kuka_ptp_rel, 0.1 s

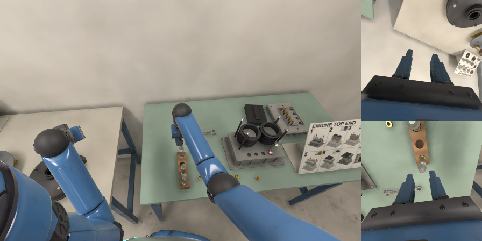R joints -33 34 65 0 -99 17, 546 83 181, 0 -1 -100, -27 96 0, 34. L joints 40 0 142 0 -100 0, 392 480 367, 51 43 -74, -64 77 0, 40. Torso joints 845. Base. Camera 104 14 924, 61 10 -79, 17 -99 0

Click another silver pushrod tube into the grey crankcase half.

R: PTP_REL {A1 -0.05, A2 0.11, A3 -0.37, A4 -0.04, A5 0.26, A6 0.04}
L: PTP_REL {A1 0.19, A2 0.00, A3 -0.03, A4 0.16, A5 0.03, A6 -0.09}
